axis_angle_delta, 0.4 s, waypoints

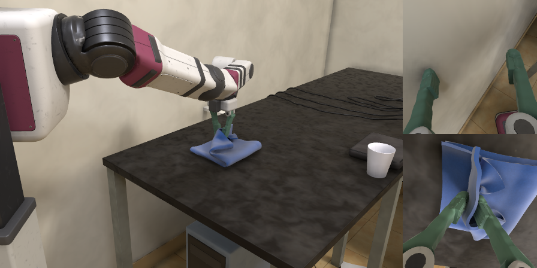R 504 -449 750, 0 0 -100, -70 -71 0, 6. L 288 212 660, 84 0 -54, 0 -100 0, 100. Camera -602 -367 1221, 92 -2 -39, -2 -100 0

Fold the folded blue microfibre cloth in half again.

right position: 0.8 0.9 -1.1; rotation: 0.09 -0.99 0.09 0.3; gripper: 4.6
left position: 0.0 0.0 0.0
